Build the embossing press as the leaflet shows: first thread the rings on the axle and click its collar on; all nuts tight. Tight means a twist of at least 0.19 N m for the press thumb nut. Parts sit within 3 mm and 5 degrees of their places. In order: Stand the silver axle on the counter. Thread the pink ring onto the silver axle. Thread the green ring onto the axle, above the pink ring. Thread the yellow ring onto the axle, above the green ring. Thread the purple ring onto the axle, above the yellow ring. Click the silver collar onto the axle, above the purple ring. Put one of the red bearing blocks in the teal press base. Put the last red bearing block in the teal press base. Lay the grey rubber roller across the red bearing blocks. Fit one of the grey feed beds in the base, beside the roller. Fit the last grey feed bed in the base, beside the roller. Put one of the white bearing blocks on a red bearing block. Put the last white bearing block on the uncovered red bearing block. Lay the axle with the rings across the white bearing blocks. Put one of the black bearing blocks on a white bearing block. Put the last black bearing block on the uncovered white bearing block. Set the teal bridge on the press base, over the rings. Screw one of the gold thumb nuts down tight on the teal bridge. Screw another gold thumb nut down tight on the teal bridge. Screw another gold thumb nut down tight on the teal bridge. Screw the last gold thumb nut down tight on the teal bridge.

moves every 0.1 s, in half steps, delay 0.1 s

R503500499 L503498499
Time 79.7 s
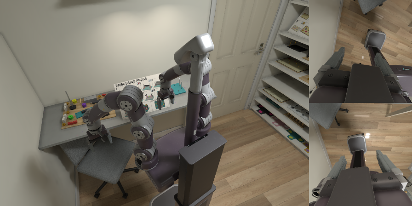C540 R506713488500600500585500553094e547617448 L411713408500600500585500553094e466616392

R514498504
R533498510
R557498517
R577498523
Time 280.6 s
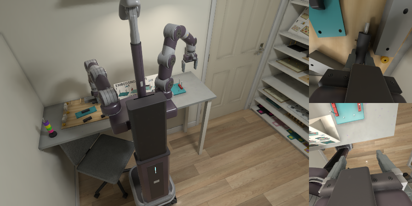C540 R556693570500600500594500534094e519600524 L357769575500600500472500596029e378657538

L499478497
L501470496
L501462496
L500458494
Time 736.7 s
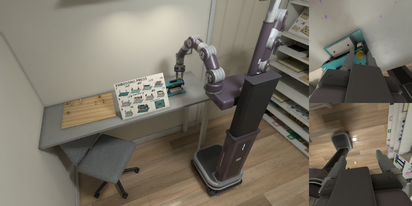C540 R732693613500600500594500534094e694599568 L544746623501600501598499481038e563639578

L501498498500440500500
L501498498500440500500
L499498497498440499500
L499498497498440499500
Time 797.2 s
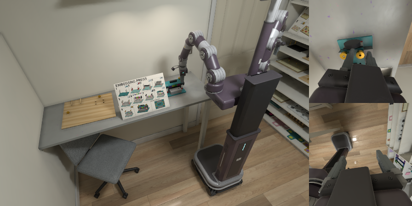C540 R733693613500600500594500534094e695601567 L548745611500600500513500401038e565630576

L499498497500440500500
L499498497500440500500
L501500498500440500500
L501500498500440500500
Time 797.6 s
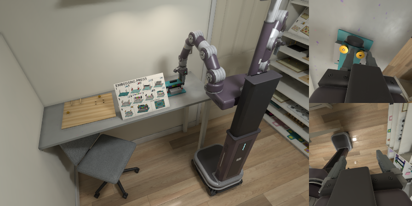C540 R733693613500600500594500534094e695601567 L548745611500600500556500417038e565630576

L499498497500440500500
L499498497500440500500
L501498498500440500500
L501498496500440500500
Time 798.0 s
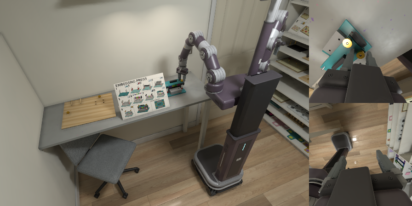C540 R733693613500600500594500534094e695601567 L548745611500600500588500452038e565630576

L501498496502440501500
L499500497502440501500
L499500497501440498500
L499498497501440498500
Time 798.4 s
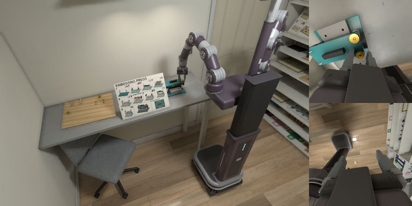C540 R733693613500600500594500534094e695601567 L548746611500600500600500496038e565630576

L501498498500440500500
L501498498500440500500
L501498498500440500500
L499498497500440500500
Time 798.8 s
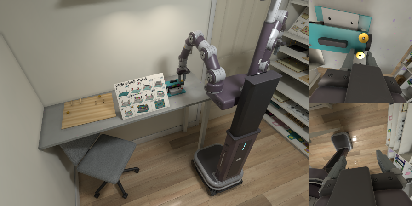C540 R733693613500600500594500534094e695601567 L548745611500600500591500542038e565630576

L499498497500442500500
L501500498500440500500
L501500498501440498500
L499498497501458498500
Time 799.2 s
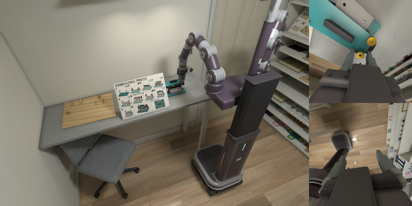C540 R733693613500600500594500534094e695601567 L548746611500600500563500578038e565630576

L499498497500484500500
hold
hold
hold
hold
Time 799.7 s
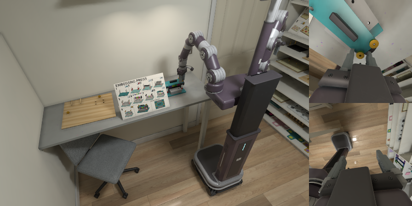C540 R733693613500600500594500534094e695601567 L548745611500600500557500582038e565630576

hold
L501498496500500500497
hold
L499498497500500500497
hold
L501500498500500500497
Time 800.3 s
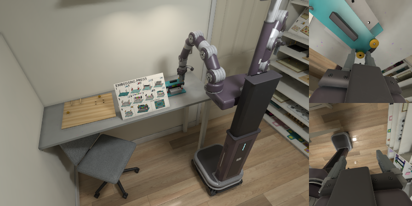C540 R733693613500600500594500534094e695601567 L548745611500600500557500582032e565630576

hold
L499498497502500501497
hold
L501498498500500500497
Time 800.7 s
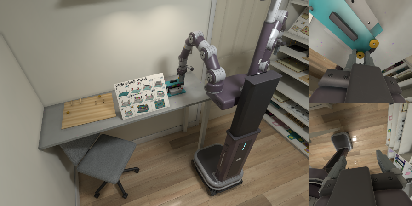C540 R733693613500600500594500534094e695601567 L548745611500600500557500582026e565630576

L501498498
L501498498500500500497
hold
L501498498500500500497
L501498498500500500497
L501498496500500500497
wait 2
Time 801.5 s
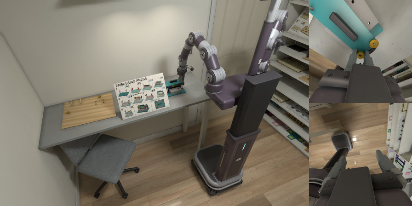C540 R733693613501600500594500534094e695601567 L548745611500600500557500582024e565630576

hold
hold
hold
hold
L499498497
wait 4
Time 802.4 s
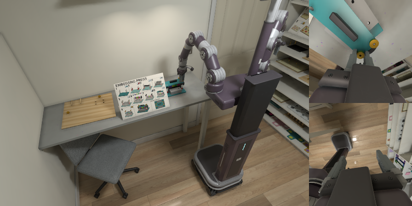C540 R733693613500600500594500534094e695601567 L548745611500600500557500582024e565630576

hold
hold
L501498498500500500497
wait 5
L499498497500510500500
L499498497500540500500
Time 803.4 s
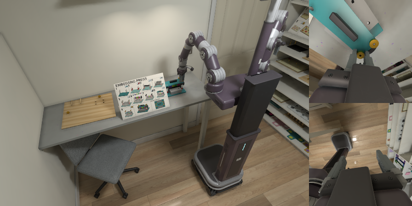C540 R733693613500600500594500534094e695601567 L548745611500600500558500581024e565630576

L501498498500566500500
L501498498500576500500
L501498498500578500500
L499498497500578500500
